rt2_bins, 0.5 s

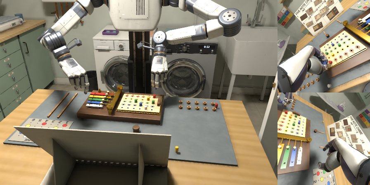R 558 -180 1022, 0 0 -100, 54 84 0, 30, tips 15 16 124, 15 77 125, 6 44 74, -10 40 66, -22 39 59. L 381 134 967, 0 0 -100, -100 3 0, 3, tips 15 -36 124, 24 -52 125, 6 -56 125, -10 -42 57, -22 -42 51. Base. Camera 1418 181 1490, -87 -11 -48, -12 99 -2

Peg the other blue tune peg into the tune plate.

0 128 128 128 128 128 128 177 128 128 128 128 128 128 128 128 128 128 128 128 128 128 128 163 72 127 128 128 128 255 128 128 128 128 128 128 128 128 128 128 128 128 128 128 128 128 128 128
